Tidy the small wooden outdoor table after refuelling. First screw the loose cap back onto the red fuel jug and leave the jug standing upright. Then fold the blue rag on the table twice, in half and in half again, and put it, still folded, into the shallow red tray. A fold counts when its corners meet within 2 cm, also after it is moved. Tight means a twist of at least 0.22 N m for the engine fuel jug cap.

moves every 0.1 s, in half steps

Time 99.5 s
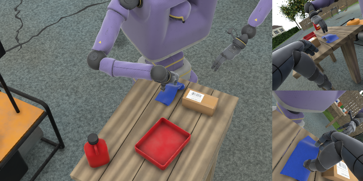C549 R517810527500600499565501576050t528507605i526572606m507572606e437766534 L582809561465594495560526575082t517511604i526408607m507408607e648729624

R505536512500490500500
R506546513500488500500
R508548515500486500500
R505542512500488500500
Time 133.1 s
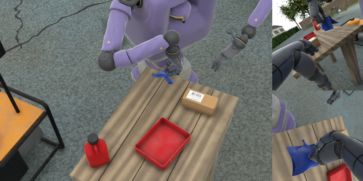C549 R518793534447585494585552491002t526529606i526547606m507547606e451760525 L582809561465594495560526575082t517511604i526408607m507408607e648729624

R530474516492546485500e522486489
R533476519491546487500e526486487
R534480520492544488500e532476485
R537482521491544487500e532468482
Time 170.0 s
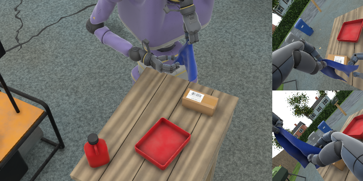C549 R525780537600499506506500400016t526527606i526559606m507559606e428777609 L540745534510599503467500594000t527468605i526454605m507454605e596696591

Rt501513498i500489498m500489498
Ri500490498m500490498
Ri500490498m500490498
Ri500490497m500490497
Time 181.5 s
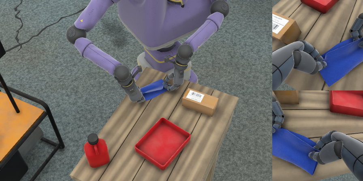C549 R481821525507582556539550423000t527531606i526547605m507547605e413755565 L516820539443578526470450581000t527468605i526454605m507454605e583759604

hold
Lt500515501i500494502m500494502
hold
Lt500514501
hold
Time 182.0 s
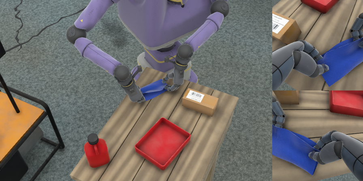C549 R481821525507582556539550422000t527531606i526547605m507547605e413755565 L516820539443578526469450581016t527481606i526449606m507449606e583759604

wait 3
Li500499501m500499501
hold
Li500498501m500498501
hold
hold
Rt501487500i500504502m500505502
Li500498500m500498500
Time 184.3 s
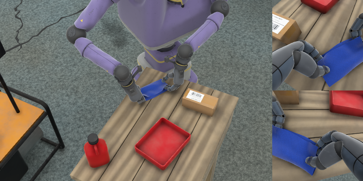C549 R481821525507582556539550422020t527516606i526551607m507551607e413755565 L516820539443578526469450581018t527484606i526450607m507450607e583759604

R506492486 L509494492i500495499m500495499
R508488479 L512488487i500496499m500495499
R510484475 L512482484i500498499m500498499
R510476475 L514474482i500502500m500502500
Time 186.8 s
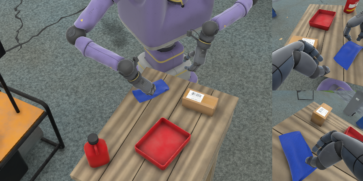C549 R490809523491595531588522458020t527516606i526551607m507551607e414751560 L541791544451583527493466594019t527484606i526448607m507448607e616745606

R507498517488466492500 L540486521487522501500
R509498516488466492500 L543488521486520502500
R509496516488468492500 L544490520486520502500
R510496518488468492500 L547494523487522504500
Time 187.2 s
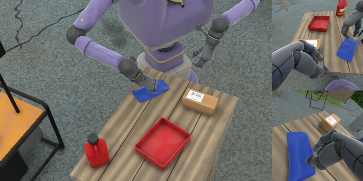C549 R492809526491598520597514480020t527516606i526551607m507551607e413751560 L551789548454585525509476597019t527484606i526448607m507448607e625744613

R509498519488468492500 L551496524488522505500
R507496517488468492500 L554500524490522506500
R507496517488468492500 L554500524488522505500
R507498517488468492500 L553502523488522505500
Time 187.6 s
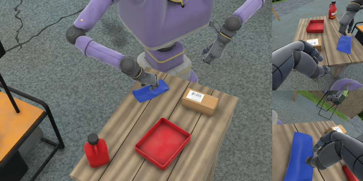C549 R493809529493599509600507503020t527516606i526551607m507551607e413751560 L562789553455586526526485595019t527484606i526448607m507448607e633744622

R507498517488468492500 L551502524488522505500
R507496517488468492500 L550502523488522505500
R507496517488468492500 L547500523488520505500
R506498516488468492500 L541500519491518505500
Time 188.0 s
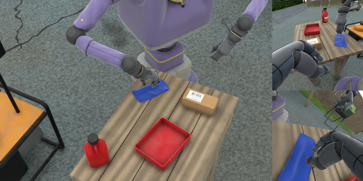C549 R495809532498600498596502527020t527516606i526551607m507551607e413751560 L573790557456586525541494591019t527484606i526448607m507448607e639745631

R506498516488470492500 L536500516493516504500
R505498512492476494500 L529502514494512502500
R504498510493480495500 L522500513494510502500
R502498509495486497500 L516500509496508501500
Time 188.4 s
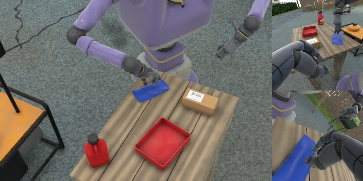C549 R496810534504600492590500544020t527516606i526551607m507551607e414751560 L579791559456586525549499587019t527484606i526448607m507448607e640746635

R502498509496490498500 L514498506497506500500
L507498505
R500496503499498499500
hold
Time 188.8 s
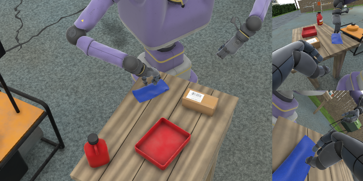C549 R497809535505599491588500547020t527516606i526551607m507551607e414751560 L580791560457587526551500586019t527484606i526448607m507448607e641746636

hold
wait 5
Rt500499500i500508500m500508500
hold
Ri500508500m500508500
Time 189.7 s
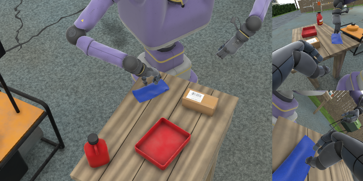C549 R497809535505599491588500547027t527515606i526558607m507558607e414751560 L580791560457587526551500586019t527484606i526448607m507448607e641746636

Ri500508500m500508500 L499498501
hold
hold
hold
hold
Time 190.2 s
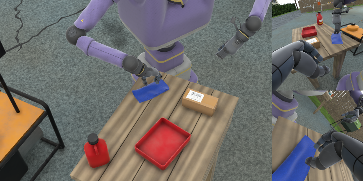C549 R497809535505599491588500547034t527515606i526565607m507565607e414751560 L580791560457587526551500586019t527484606i526448607m507448607e640746635

hold
hold
R497510500
R495532497
R495546497500498500500
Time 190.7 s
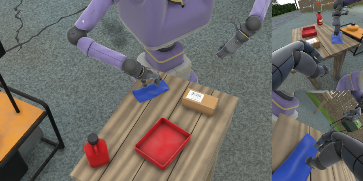C549 R496814534505599491588500547034t527515606i526565607m507565607e414753561 L580791560457587526551500586019t527484606i526448607m507448607e640746635

R496546498
R500538500
R501528501
R501520501
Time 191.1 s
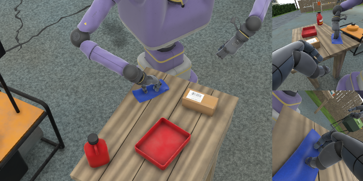C549 R496822534505599491588500548034t527515606i526564607m507564607e417757562 L580791560457587526551500586019t527484606i526448607m507448607e640746635

R500512500
R499510501
R499508501
R497506503
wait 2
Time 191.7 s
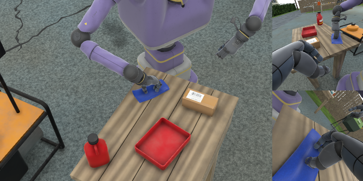C549 R496822533505599491588500548034t528514606i526564607m507564607e417758562 L580791560457587526551500586019t527484606i526448607m507448607e640746635

hold
R500506503499500501500
R500506503498500504500
hold
hold
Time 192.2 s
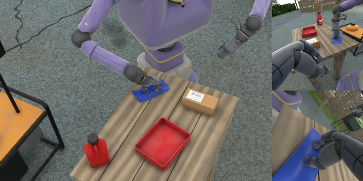C549 R496822534503599490588502548034t528514606i526564606m507564606e418758562 L580791560457587526551500586019t527484606i526448607m507448607e640746635

hold
hold
R497506503500500500500
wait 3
Rt499514500i500492501m500492501
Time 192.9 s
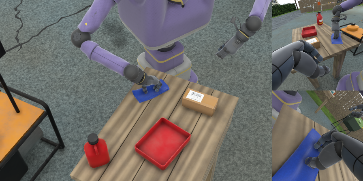C549 R496822534504599491588501548034t528514606i526564606m507564606e418758562 L580791560457587526551500586019t527484606i526448607m507448607e640746635

Rt498516500i500491500m500491500
Rt499516500i500491500m500491500
Rt500516498i500490498m500490498
Ri500490498m500490498
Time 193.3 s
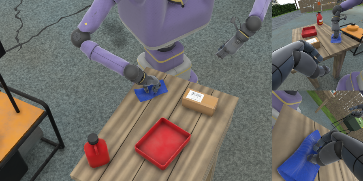C549 R496822533503599490588502548015t527524607i526555607m507555607e418757562 L580791560457587526551500586019t527484606i526448607m507448607e640746635

Ri500490497m500490497
Ri500491498m500491498
hold
R500506506
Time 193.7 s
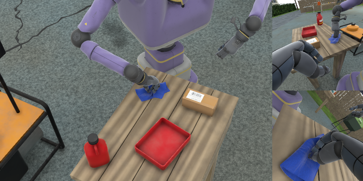C549 R496822533503599490588502548001t527529606i526546605m507546605e418758562 L580791560457587526551500586019t527484606i526448607m507448607e640746635

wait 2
Rt500494499i500507501m500507501
Rt500488499i500508500m500508500
Rt500487500i500508501m500508501
Rt500487501i500509501m500509501
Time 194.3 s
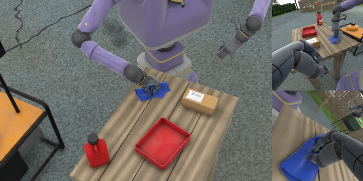C549 R496823533503599490588502548012t527525605i526552605m507552605e418758562 L580791560457587526551500586019t527484606i526448607m507448607e640746635

Rt500490501i500510501m500510501
R497504503i500510501m500510501
Ri500508501m500508501
hold
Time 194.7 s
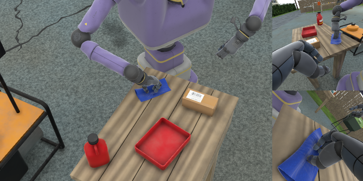C549 R496823533503599490588502548023t527521605i526560606m507560606e418758562 L580791560457587526551500586019t527484606i526448607m507448607e640746635

Ri500505501m500505501
hold
hold
hold
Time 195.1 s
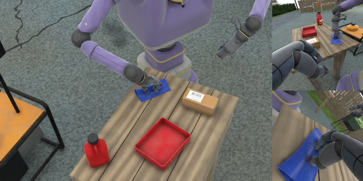C549 R496822533504599491588501548026t527520605i526561606m507561606e418758562 L580791560457587526551500586019t527484606i526448607m507448607e640746635

R501496504
R505488506
R504476504
R501470507499502499500
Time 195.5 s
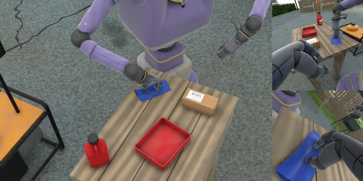C549 R497819534503599490588502548033t527515606i526564607m507564607e417757562 L580791559457587526551500586019t527484606i526448607m507448607e640746635

R500474521499508499500
R498484528500512500500
R499492520
R500496506
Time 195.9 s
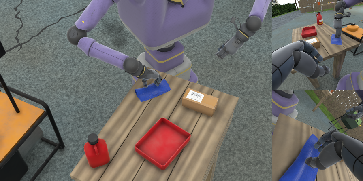C549 R497817538503599490591501543034t527515606i526564607m507564607e414754563 L580791560457587526551500586019t527484606i526448607m507448607e640746635

hold
R500498503t500499500i500501500m500501500
hold
hold
hold
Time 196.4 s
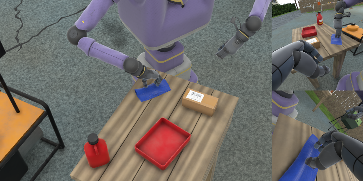C549 R497817538503599490590501543035t527514606i526565607m507565607e414754563 L580791560457587526551500586019t527484606i526448607m507448607e640746635

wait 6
R500500503
R500512506500502500500
R501522507499504501500
R501524504
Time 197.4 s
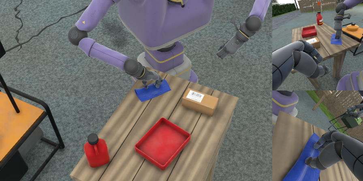C549 R497820538502599490591502541035t527514606i526565607m507565607e414755564 L580791560457587526551500586019t527484606i526448607m507448607e640746635

R500522503500500500500
R500516500
R500510500
R499508501
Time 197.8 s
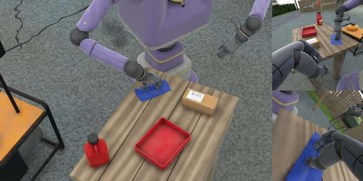C549 R497822538503599490591502541036t527513606i526564606m507564606e416757565 L580791560457587526551500586019t527484606i526448607m507448607e640746635

hold
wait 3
Rt500509500i500492500m500492500
Rt500510500
Ri500492500m500492500
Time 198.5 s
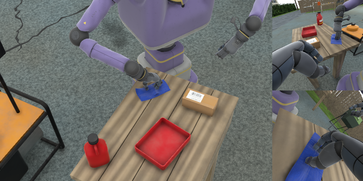C549 R497822538503599490591502541027t527516606i526559606m507559606e416757564 L580791560457587526551500586019t527484606i526448607m507448607e640746635

R497506503
hold
hold
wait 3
R498508504499500501500
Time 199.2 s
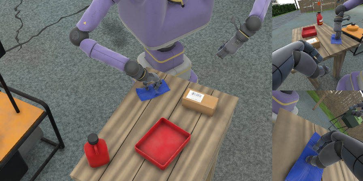C549 R497822538502599490591502541023t527518606i526557606m507557606e416757564 L580791560457587526551500586019t527484606i526448607m507448607e640746635

R498508504498500504500
hold
hold
hold
Rt499509500i500496501m500496501
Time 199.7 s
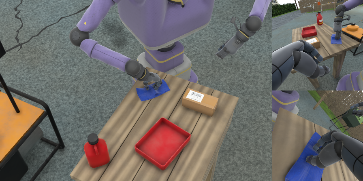C549 R497822538501599489591504541021t527519606i526556606m507556606e416757564 L580791560457587526551500586019t527484606i526448607m507448607e640746635

R497506503499500501500
hold
Ri500498500m500498500
hold
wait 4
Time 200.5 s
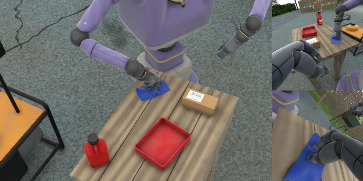C549 R497822538501599489591504541014t526525607i526554607m507554607e416757564 L580791560457587526551500586019t527484606i526448607m507448607e640746635

Rt501516496i500491498m500491498
hold
hold
hold
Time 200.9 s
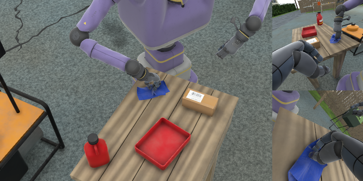C549 R497822538500599488591505541001t527532606i526548606m507548606e416757564 L580791560457587526551500586019t527484606i526448607m507448607e640746635

hold
hold
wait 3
Rt501487500i500508500m500508500
hold
